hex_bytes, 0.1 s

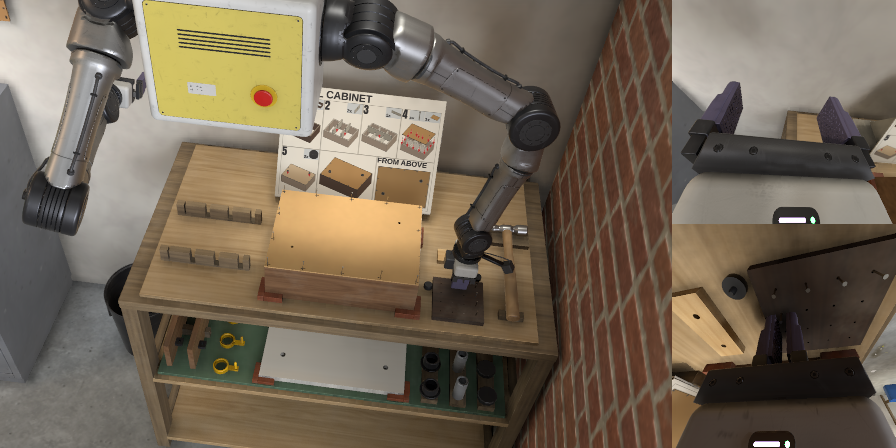R 378 1373 1120, 0 100 0, -11 0 -99, 10. L -451 1025 1415, 7 22 97, 99 8 -9, 94. Base. Camera 1416, 4 73 69, 100 -5 0

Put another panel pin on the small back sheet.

800800800800800800E4E800800800800800800000800800800
